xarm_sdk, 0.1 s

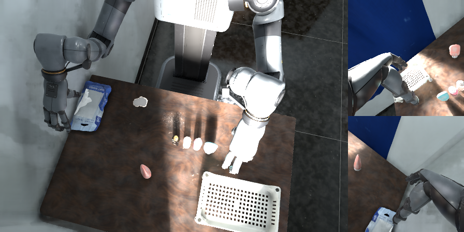R 555 -300 249, 0 0 -100, 100 0 0, 96, tips 17 -13 122, 29 106 124, 6 107 125, -18 107 121. L 568 219 278, -1 -1 -100, -100 4 0, 90, tips 17 7 124, 28 -99 125, 6 -100 125, -13 -40 67. Camera 762 92 1019, -33 -8 -94, -23 97 0
right.set_servo_cartesian([554.7, -300.3, 248.6, -180.0, 0.0, 90.0])
right.set_gripper_position(850)
right.move_thumb(16.8, -12.7, 121.9)
right.move_index(29.1, 105.9, 123.5)
right.move_middle(5.6, 107.0, 124.6)
right.move_ring(-18.0, 106.8, 121.1)
left.set_servo_cartesian([568.4, 218.6, 278.4, 179.7, -0.5, -92.1])
left.set_gripper_position(801)
left.move_thumb(16.9, 7.3, 123.5)
left.move_index(28.3, -98.9, 124.8)
left.move_middle(5.6, -100.4, 124.6)
left.move_ring(-13.1, -40.2, 67.1)

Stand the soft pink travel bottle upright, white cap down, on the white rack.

right.set_servo_cartesian([554.8, -300.5, 248.5, -180.0, 0.0, 90.0])
left.set_servo_cartesian([587.4, 184.5, 265.3, 178.9, -2.9, -99.0])
left.set_gripper_position(614)
left.move_thumb(16.9, -4.7, 123.5)
left.move_index(27.3, -86.9, 124.8)
left.move_middle(5.6, -88.4, 124.6)
left.move_ring(-12.9, -40.2, 66.9)
